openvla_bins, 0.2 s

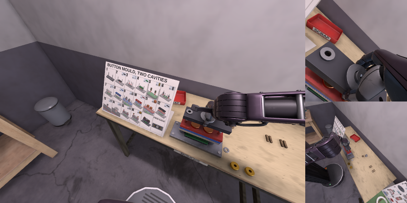R 219 70 459, 0 70 72, 41 -65 63, 48, tips 13 9 105, 18 69 106, 4 70 106, -10 70 102, -22 66 91. Base. Camera 558, 0 -69 -72

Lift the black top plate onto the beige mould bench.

129 128 127 128 128 128 103 128 128 128 128 128 128 128 128 128 128 128 128 128 128 128 128 128 128
